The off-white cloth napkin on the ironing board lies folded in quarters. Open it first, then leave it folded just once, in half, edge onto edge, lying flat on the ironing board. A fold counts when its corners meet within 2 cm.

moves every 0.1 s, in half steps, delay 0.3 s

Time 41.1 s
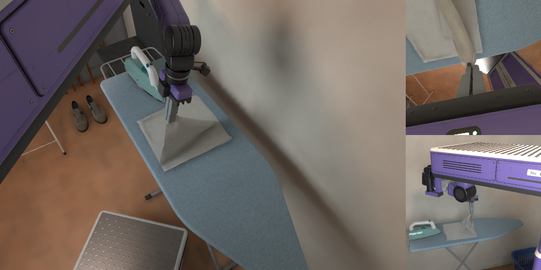C552 R478679395482598489552500415002e459603480

R538532405505500489500
R533540409505500489500
R530550414505500489500
R528558418504500491500
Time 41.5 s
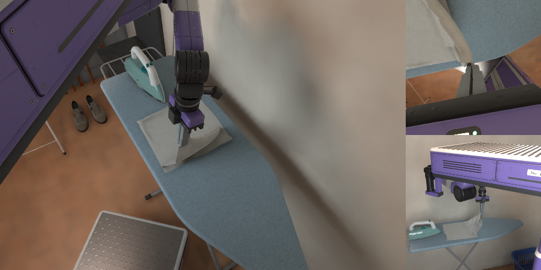C552 R487683377488599493552500415002e478604467

R524566423504500491500
R523572429504500491500
R520572437503500492500
R517568444502500494500
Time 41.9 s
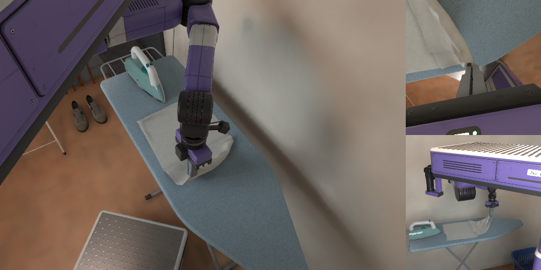C552 R494695358494600497552501415002e495610446

R514556457
R511544469502502497500
R510536478
R509534479
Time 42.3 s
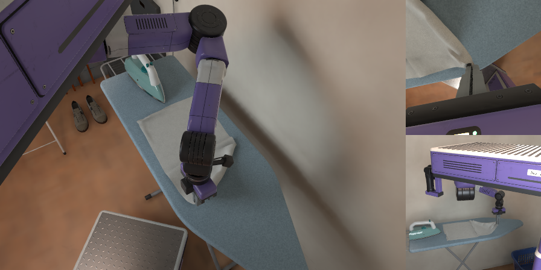C552 R498711344498600499552500415002e503620429

R508534481
R508534481
R509534482
R510534485
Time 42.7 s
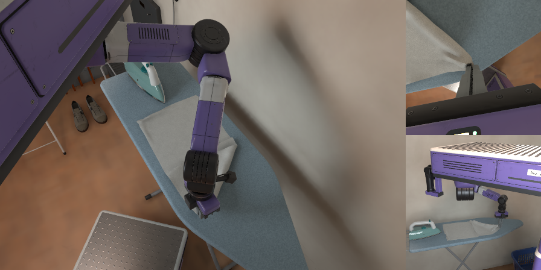C552 R501719339499600500552501414002e504626421

R507534486
R506528487499500497525
R504516491
R502504494
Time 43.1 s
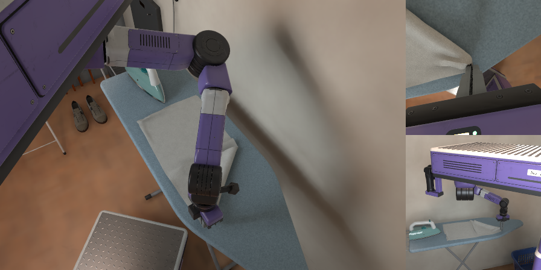C552 R503727335499600500552501414002e504631416

R503500495
R502500494
R501500496
hold
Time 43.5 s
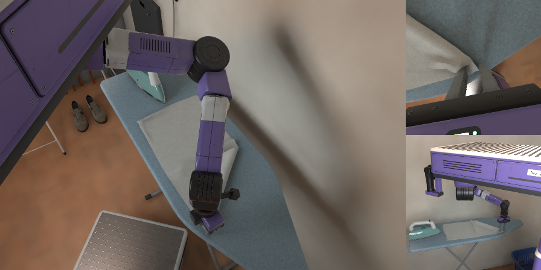C552 R504731334500600500552500414027e504634414

hold
R497498501
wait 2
R497498501
hold
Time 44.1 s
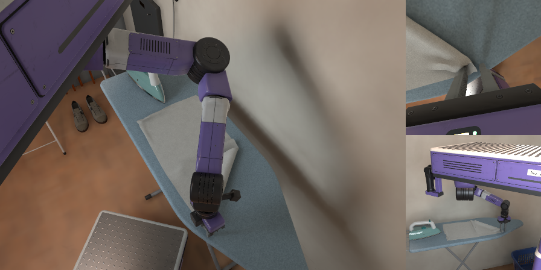C552 R504731333500600500552500414027e504634413

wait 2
R506496487
R514492475499500502515
R513478477
R507460490500498500500
R492450523500488500500
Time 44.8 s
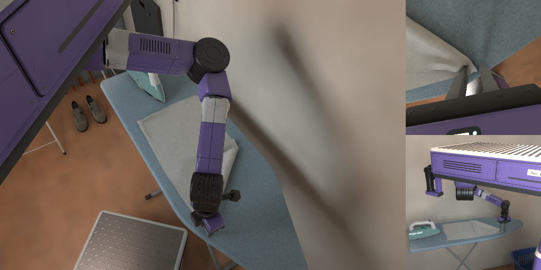C552 R505731332500600500552500414027e504634412

R479452561500478500500
R471466588500468500500e479490594
R465482601502462501500
R463492607502460501500
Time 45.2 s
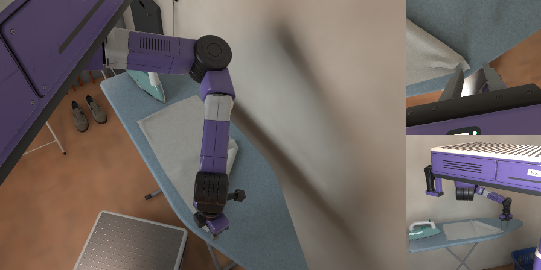C552 R506724331500600500555500417042e505630413

R463494607500460500500
R463494607500460500500
R464496606502462501500
R466506595502468501500
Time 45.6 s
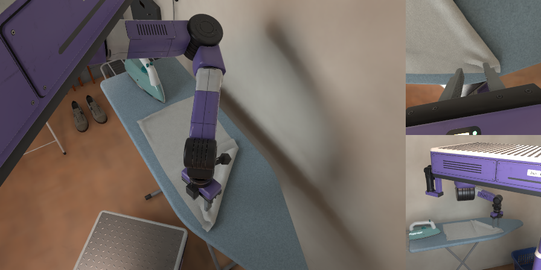C552 R499719352500600500575500434042e499628435

R471516584502476501500
R477528571502486501500
R479538561502492501500
R484536547
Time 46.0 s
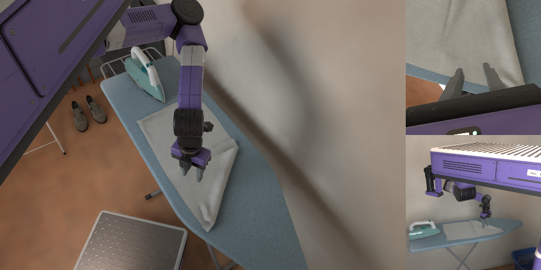C552 R492720375500600499591500458042e485628457

R489526531
R495514516
hold
R500498500
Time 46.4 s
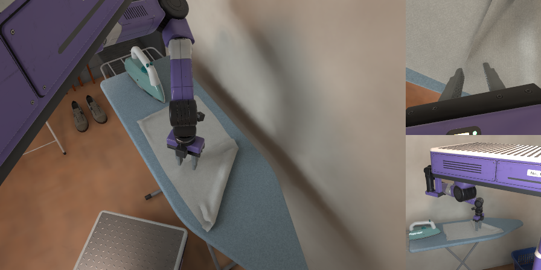C552 R487727389499600500594501465042e474629467

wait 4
R501496498
hold
hold
hold
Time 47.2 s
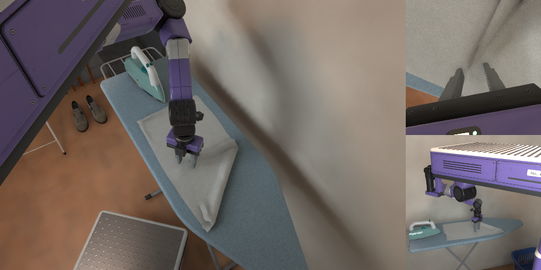C552 R487729391499600500594501465042e472630469

R502500494500474500500
R507502490499448497500
R508502488499440497500
R508502488500440500500
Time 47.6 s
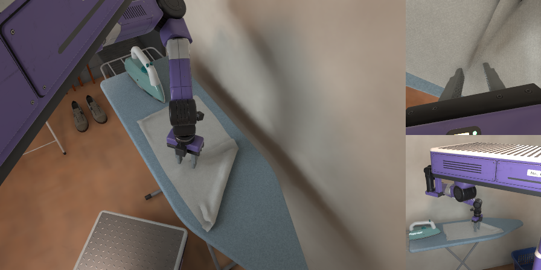C552 R487729391499600500594501467042e472629469

R505502489500440500500
R505500489501444498500
R504500493501466498500
hold
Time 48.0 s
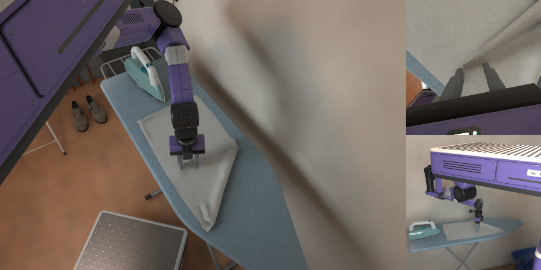C552 R489730388500600500599500512042e469638468

R500498500
R498498499500500500500
hold
R498500499
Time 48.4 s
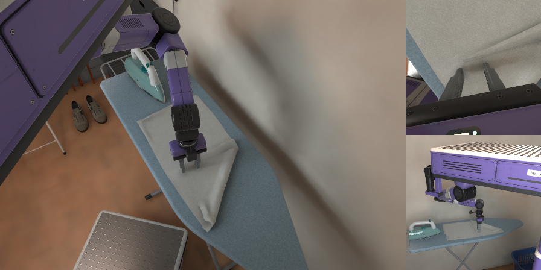C552 R490730387501600500594499533042e467644467

R498504499
R500506500
R500508500
R498508499
R498508499
R498508499
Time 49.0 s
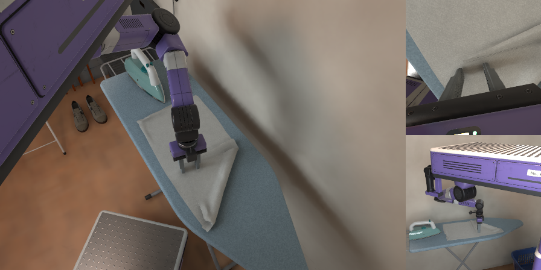C552 R490731387501600500594499533042e467644467

R498498499
hold
hold
hold
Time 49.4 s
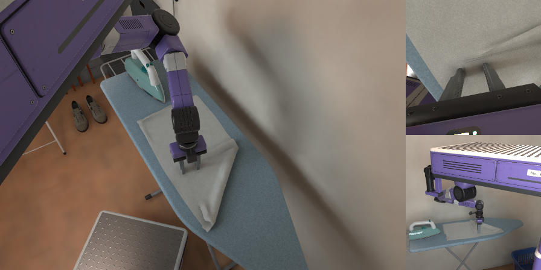C552 R490733387501600500594499533042e466645467

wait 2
R500498500500498500490
R502498501498498499490
R502498501497500501490
R502498501500500500490
R502500501500500500490
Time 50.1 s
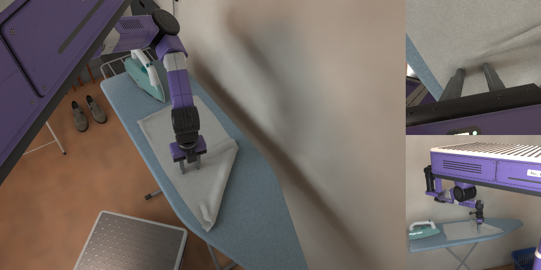C552 R490733387501600500594499534042e466645467

R500500500500500500490
R502498501500500500490
R503498499500500500490
R503500499500500500494
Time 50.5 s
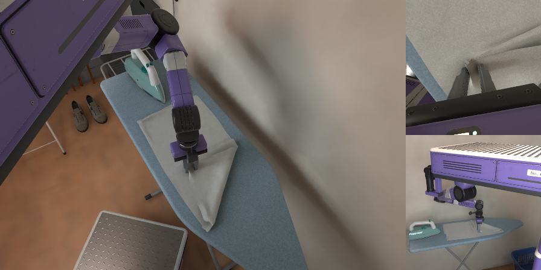C552 R490733388501600499594499534022e466645467

R503496499500502500494
R504476498500504500500
R509454497500508500500
R519440496502518501500
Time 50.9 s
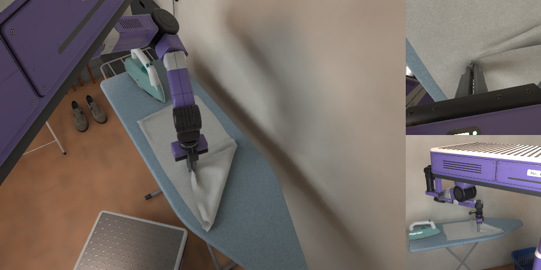C552 R491733388501600500594499534005e466645467

R529436493501526503490
R531446489499528502500
R527460491500524500500
R516478494500514500500
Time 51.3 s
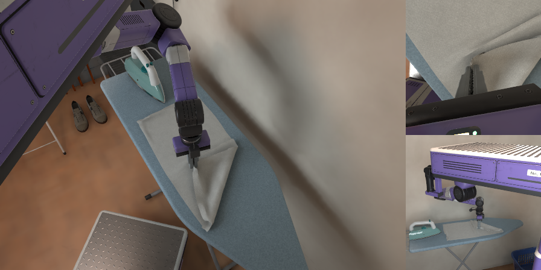C552 R493724387501600500596499526004e469639467

hold
hold
hold
hold
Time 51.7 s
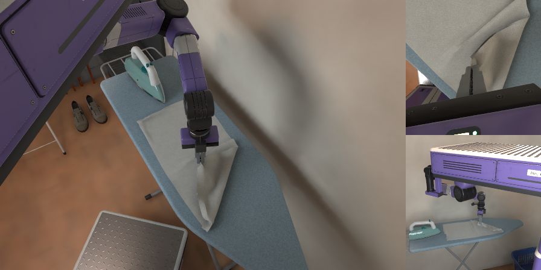C552 R499716386500600500600500510003e475631466

hold
R497498501
hold
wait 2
R514484493500512500500
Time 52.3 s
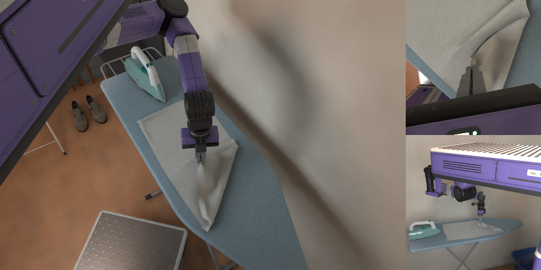C552 R499716386500600500600500510003e475631466

R532470485500526500500
R542462480500532500500
R545458479501534498500
R549460480501536498500
R550466478500536500500
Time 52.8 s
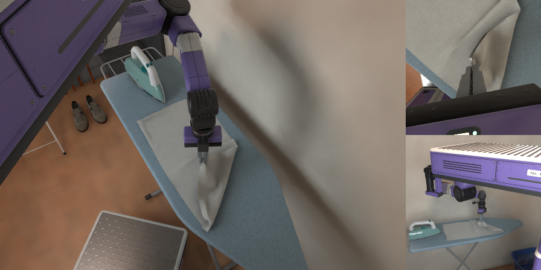C552 R502713384500600500600500500003e478628464

R553478477500536500500
R555488479498536499500
R558500481498536499500
R563510481501534498500
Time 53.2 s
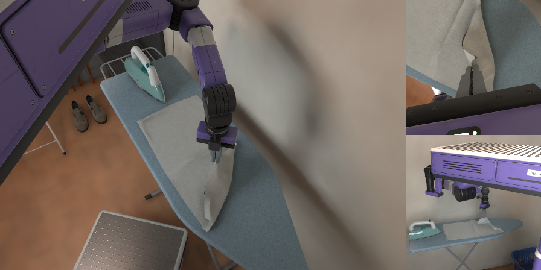C552 R513705380500600500597500474003e485620458

R565522481501534498500
R568532480499536497500
R568540480499536497500
R568542480501536498500
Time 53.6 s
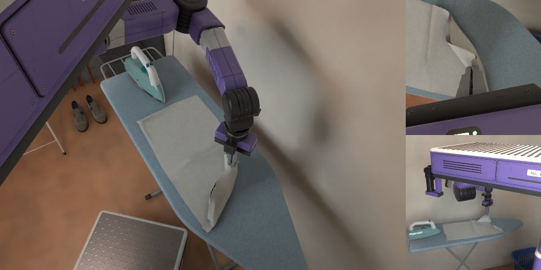C552 R526705375500600500586500449003e491619451

R563540481501532498500
R553536482499526497500
R541534484499520497500
R535534483499516497500
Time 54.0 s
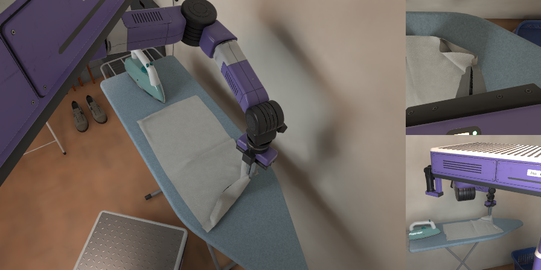C552 R542714371500600500569500428003e497623440

R529536481500512500500
R524536482500508500500
R520532484499506497500
R517526485499504497525
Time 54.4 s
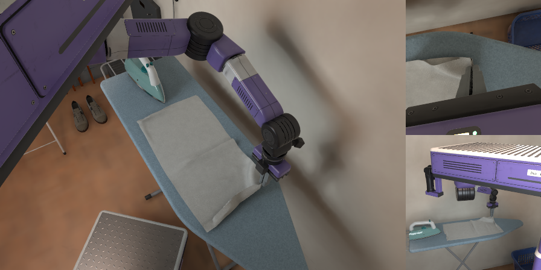C552 R552722367500600500556500417003e501627430

R509514489
R503504492
R502500494
R502500494
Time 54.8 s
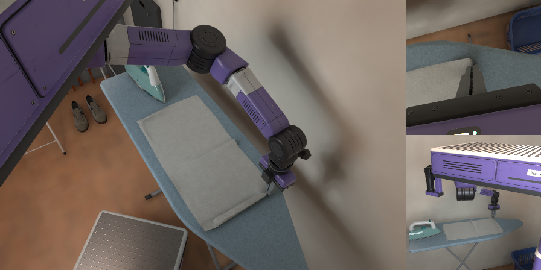C552 R557730364500600500552500414003e502632423

hold
hold
hold
hold
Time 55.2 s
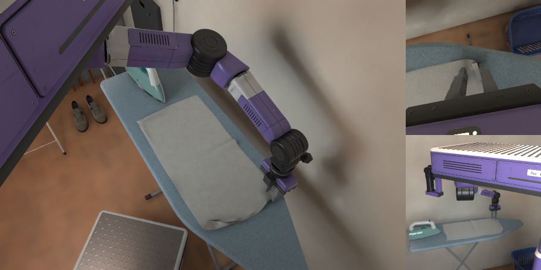C552 R558731362500600500552499414028e503633421

hold
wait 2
R506498487
R514496475502500501540
R514486471502500501540
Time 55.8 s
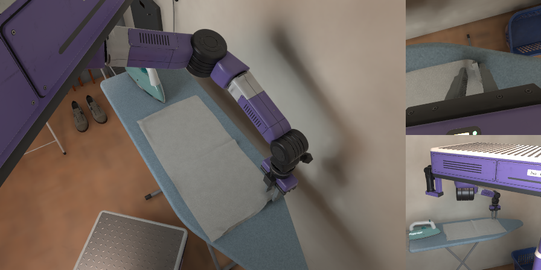C552 R558731362500600500552499414028e503633421

R510472478500500500540
R494450491500500500540
R475430505500500500540
R451422513500500500540
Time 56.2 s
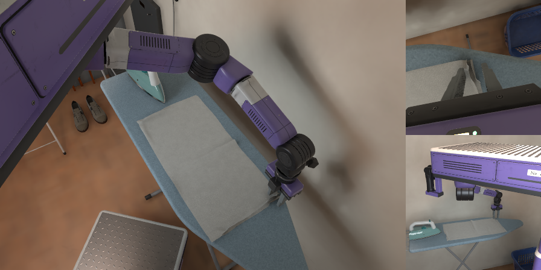C552 R561729357500600500552500415047e504633415

R429424518500500500537e486460572
R417426520e482464572
R416430519
R421436518
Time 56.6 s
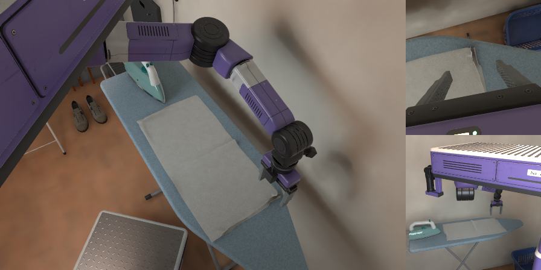C552 R554715359500600500552500414106e504625422

R430444516
R446458513
R463472509
R479484503
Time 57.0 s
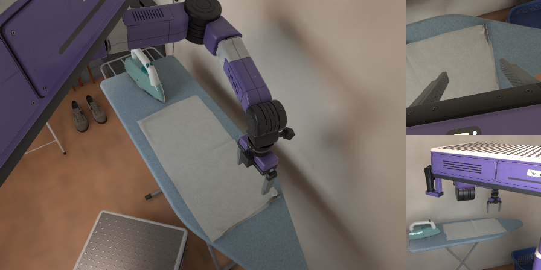C552 R537700363501600500552500415110e500616437

hold
hold
hold
hold
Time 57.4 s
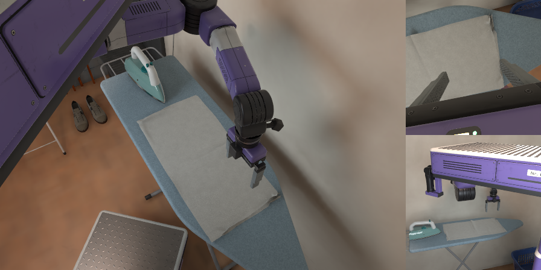C552 R530696364500600500552500415110e498612442

hold
hold
R499498497
hold
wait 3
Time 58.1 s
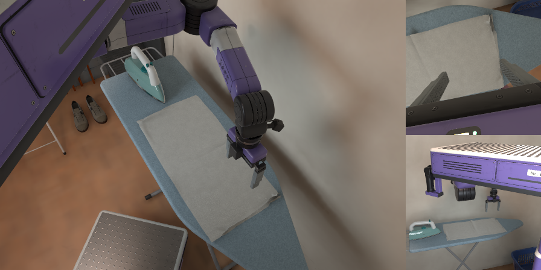C552 R530696364500600500552500414110e498612441

hold
hold
hold
hold
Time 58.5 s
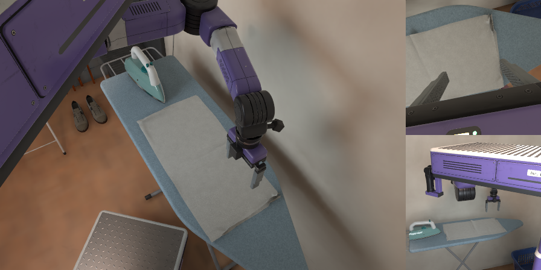C552 R530696364500600500552500415110e498612441

hold
hold
hold
hold
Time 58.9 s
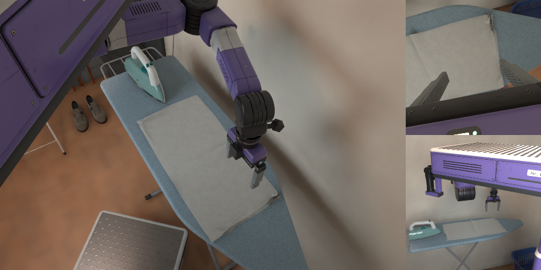C552 R530696364500600500552500414110e498612441

done
